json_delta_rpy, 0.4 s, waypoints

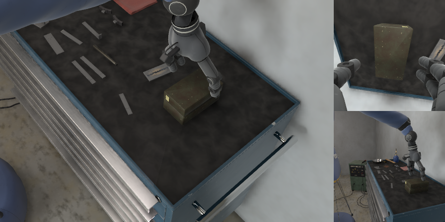R 748 -618 119, 20 -10 -97, 0 99 -10, 120, tips 0 -72 176, 15 70 178, -15 70 178. Camera 254 -1016 826, 42 41 -81, 75 -66 5

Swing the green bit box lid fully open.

{"arm": {"position": {"x": 1.8, "y": 1.9, "z": -14.9}, "rotation": {"roll": 0.0, "pitch": -0.4, "yaw": 0.0}, "grip": 0.67, "thumb": {"thumb_x": 0.0, "thumb_y": 13.0, "thumb_z": 0.0}, "index": {"index_x": 0.0, "index_y": -11.0, "index_z": 0.0}, "middle": {"middle_x": 0.0, "middle_y": -11.0, "middle_z": 0.0}}}
